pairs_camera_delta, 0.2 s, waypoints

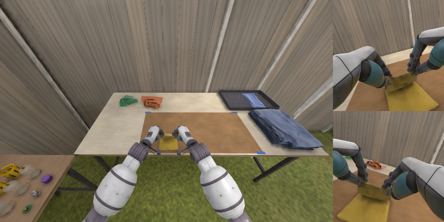R 65 172 789, -37 32 87, 0 -94 34, 0, tips 21 53 153, 36 64 155, 5 66 155. L -33 173 792, 41 31 86, 0 94 -34, 0, tips 17 -53 153, 26 -68 156, 5 -67 155. Base. Head 0 42. Camera 1551, 0 -74 -67

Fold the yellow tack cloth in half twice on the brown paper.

R: position x=+1 y=+31 z=+6 rotation rx=+8.2 ry=+0.0 rz=+0.0 thumb thumb_x=+4 thumb_y=+25 thumb_z=-11 index index_x=-7 index_y=-19 index_z=-8 middle middle_x=+1 middle_y=-10 middle_z=-5 | L: position x=-2 y=+31 z=+6 rotation rx=+8.6 ry=-0.2 rz=+0.3 thumb thumb_x=+7 thumb_y=-28 thumb_z=-12 index index_x=+3 index_y=+20 index_z=-8 middle middle_x=+1 middle_y=+10 middle_z=-5 | base forward=+0 left=+0 turn_left=+0.0 | head pan=+0.0 tilt=-0.1
